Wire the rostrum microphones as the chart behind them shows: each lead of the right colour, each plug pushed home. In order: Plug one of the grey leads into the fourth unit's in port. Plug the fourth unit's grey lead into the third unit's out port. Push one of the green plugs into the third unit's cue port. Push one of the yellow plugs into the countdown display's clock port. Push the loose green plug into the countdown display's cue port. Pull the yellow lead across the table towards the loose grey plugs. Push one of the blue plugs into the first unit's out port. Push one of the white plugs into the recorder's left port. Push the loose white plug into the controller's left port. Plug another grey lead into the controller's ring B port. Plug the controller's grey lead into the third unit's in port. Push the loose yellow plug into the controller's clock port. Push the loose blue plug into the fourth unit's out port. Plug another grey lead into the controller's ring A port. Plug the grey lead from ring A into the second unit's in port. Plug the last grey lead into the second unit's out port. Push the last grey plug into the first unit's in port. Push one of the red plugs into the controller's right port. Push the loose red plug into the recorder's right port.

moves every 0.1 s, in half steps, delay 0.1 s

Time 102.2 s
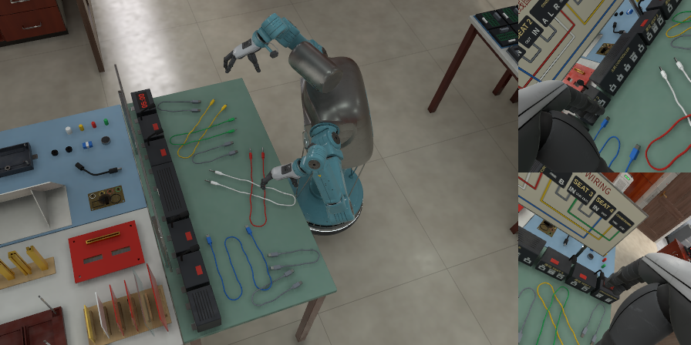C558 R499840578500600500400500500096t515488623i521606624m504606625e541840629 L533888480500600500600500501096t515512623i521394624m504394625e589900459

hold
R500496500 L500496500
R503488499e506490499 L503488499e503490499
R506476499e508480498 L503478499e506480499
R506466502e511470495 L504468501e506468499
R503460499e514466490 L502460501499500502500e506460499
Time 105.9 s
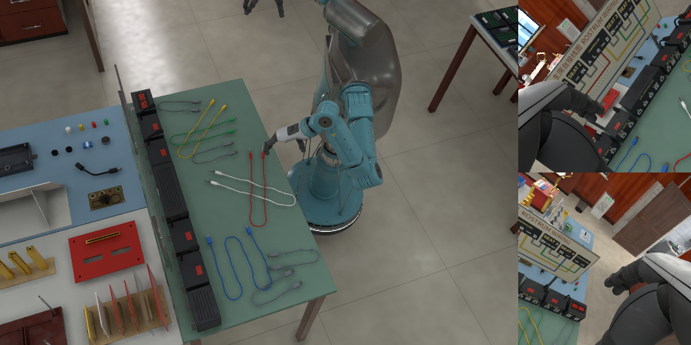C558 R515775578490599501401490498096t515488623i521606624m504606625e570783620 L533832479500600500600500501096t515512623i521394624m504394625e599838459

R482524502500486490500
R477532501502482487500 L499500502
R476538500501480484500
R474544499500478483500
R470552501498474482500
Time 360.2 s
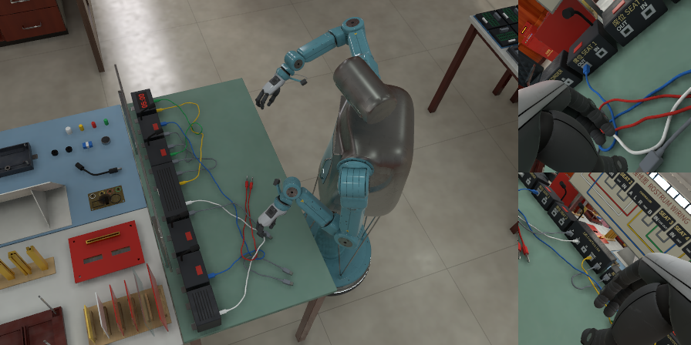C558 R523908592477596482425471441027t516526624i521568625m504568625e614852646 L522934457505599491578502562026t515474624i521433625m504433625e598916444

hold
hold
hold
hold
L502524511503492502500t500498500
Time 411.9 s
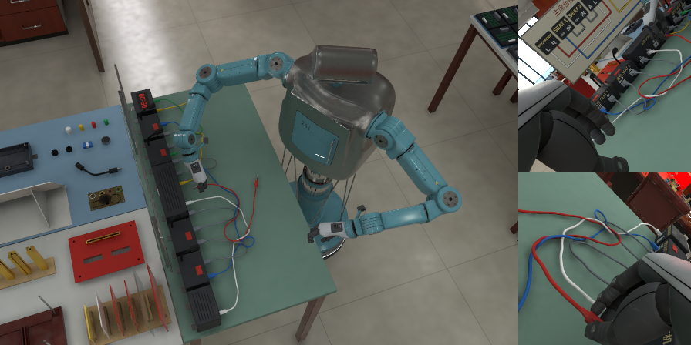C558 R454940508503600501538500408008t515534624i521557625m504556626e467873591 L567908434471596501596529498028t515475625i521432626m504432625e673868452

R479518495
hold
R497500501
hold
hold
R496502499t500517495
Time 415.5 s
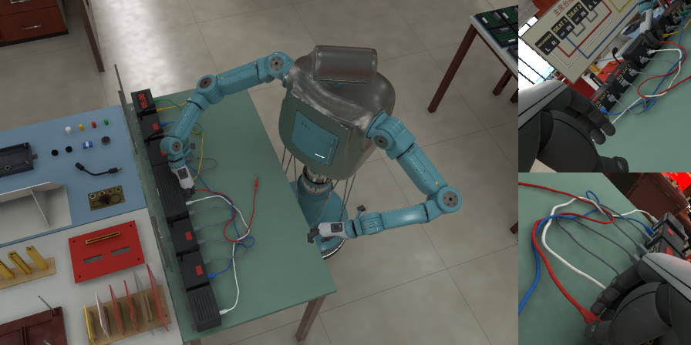C558 R445943505503600501538500408008t515534625i521557625m504556626e467875584 L567908434470596501596530498028t515475625i521432626m504432625e673868452

R502500501499502502500t500499500
R508506506495508514500t500499500i500502500m500502500
R513510509492514526500t500498500i500502500m500503500
R513508509494510520500t500495500i500506500m500507500
R507502505t500496499i500507500m500508499
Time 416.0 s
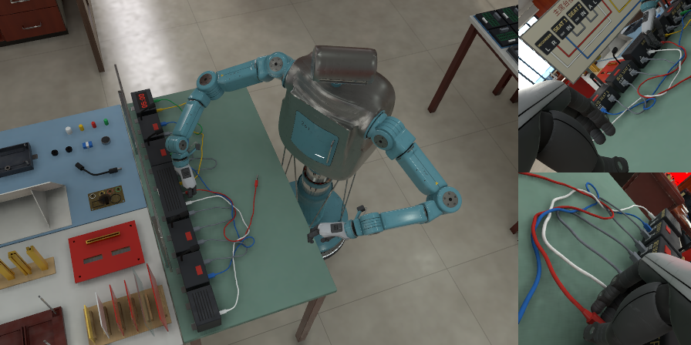C558 R446944506491600497532500405014t515531625i521560625m504560626e467874592 L567908434470596501596530498028t515475625i521432626m504432625e673868452

Rt500498499i500505500
Ri500501500m500502500
Rt500501500
hold
R501500498m500499500
R503500499500502500500t500504500i500497500m500496500
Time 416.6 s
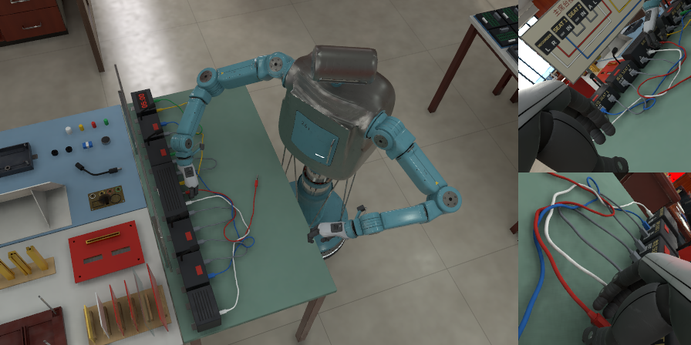C558 R447944507490599497532500405022t515529625i521564625m504566625e467874592 L567908434470596501596530498028t515475625i521432626m504432625e673868452

Rt500506500i500496500m500495500
Ri500496500m500495500
Rt500505500i500495500m500495500
Rt500505500i500495500m500495500
Rt500500499i500495500m500499500
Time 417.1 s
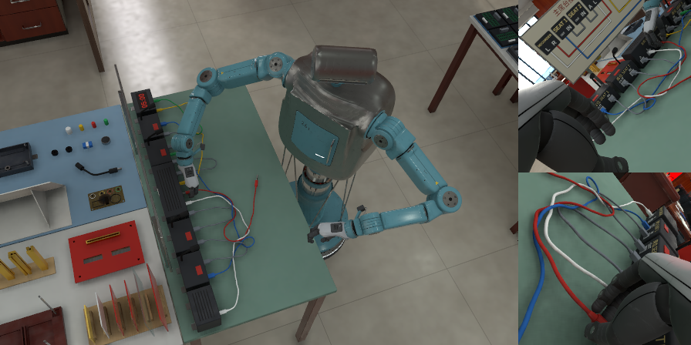C558 R447944507490599497531500405011t515534625i521559625m504560626e467874593 L567908434470596501596530498028t515475625i521432626m504432625e673868452

Rt501508498i500496499m500497499
R497500501t502518493i499491496m500494497
R491500499500498500500t503526490i499487494m500491496
R481498496t502520492i499489495m500492496
R470498494t502521492i499487495m500491496
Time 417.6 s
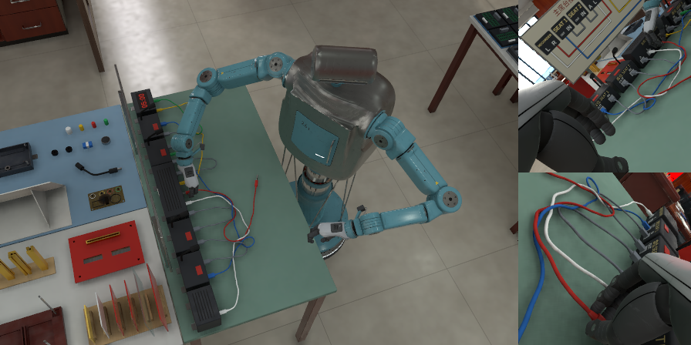C558 R447944506491600497532500405007t516537624i522557625m504559626e467875592 L567908434470596501596530498028t515475625i521432626m504432625e673868452

R464500492t502523490i498485493m501490495
R460498492t501525489i498484493
R463498494t501526489
Rt501525489
hold
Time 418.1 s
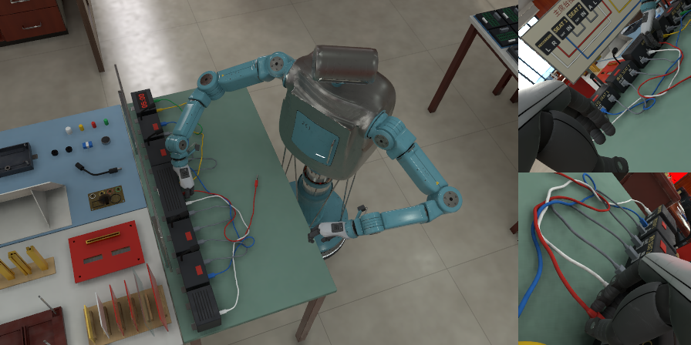C558 R442944505492600497533500405007t518537624i522559625m505559625e467875588 L567908434470596501596530498028t515475625i521432626m504432625e673868452

hold
hold
R491498499499502502500t500517494i498489496m500494497
R498498499500500500500t500504499i500497499m500498499
R501498498t500499500i500501500m500501500
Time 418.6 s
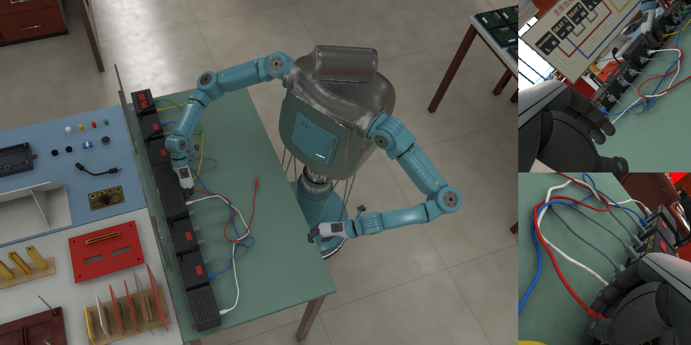C558 R443944505492600497533500406008t517537624i522559625m505560626e467875589 L567908434470596501596530498028t515475625i521432626m504432625e673868452

R501494498500502500500t501499500i500502500m500501500
R512470503500510500500t500499500i500502500m500502500
R526446508500522500500t500498500i500502500m500502500e488462545
R535446512499536497500t500493500i500506500m500506500
R540460513499546497500t499497500i499502500m500501500
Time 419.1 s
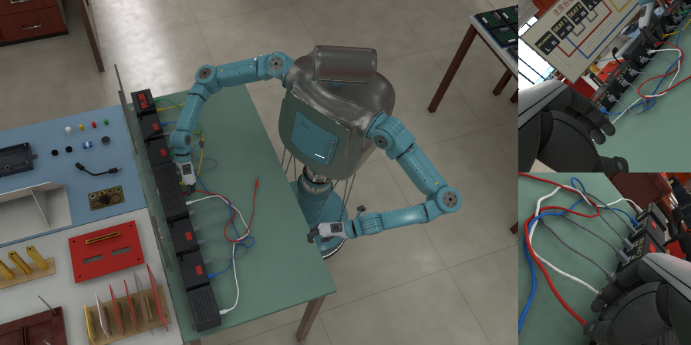C558 R447935507491600499518500402015t517533624i522563625m505563626e466869596 L567908434470596501596530498028t515475625i521432626m504432625e673868452

R539476510499552494500t498494500i499505500m499504500
R538488509499554494500
R534494511498554496500
R532496510498552496500t499498500
R530498509498552496500
